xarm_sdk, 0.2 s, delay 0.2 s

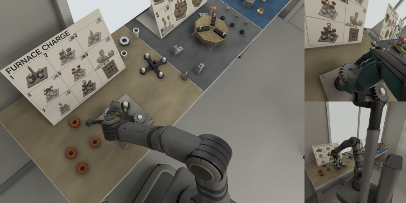R 532 -103 74, 23 7 -97, 32 -95 0, 35, tips 13 7 105, 12 70 105, 5 38 53. Base. Camera 290 110 912, 14 -39 -91, -83 -55 10
arm.set_servo_cartesian([531.8, -102.9, 74.5, 179.8, -13.7, 19.0])
arm.set_gripper_position(364)
arm.move_thumb(12.5, 6.5, 104.7)
arm.move_index(12.5, 69.8, 105.2)
arm.move_middle(5.2, 37.5, 53.0)
base.move(0.0, 0.0, 0.0)

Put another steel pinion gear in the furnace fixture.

arm.set_servo_cartesian([530.8, -98.2, 69.5, 180.1, -13.8, 19.7])
arm.set_gripper_position(207)
arm.move_thumb(13.7, 30.0, 101.5)
arm.move_index(14.7, 46.8, 101.2)
arm.move_middle(5.2, 37.6, 53.0)
